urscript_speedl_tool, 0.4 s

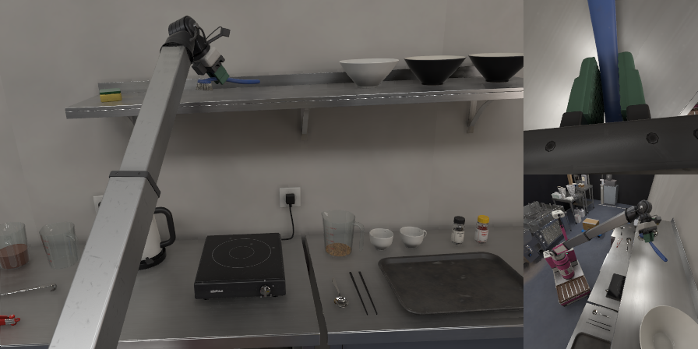R -135 133 1370, 48 77 43, 66 0 -75, 17. Camera 804, -1 32 95, 100 4 0

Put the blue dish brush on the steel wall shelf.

speedl(in_tool([0.016, -0.012, 0.014, 0.00, 0.00, 0.00]), a=5)
rq_move(230)
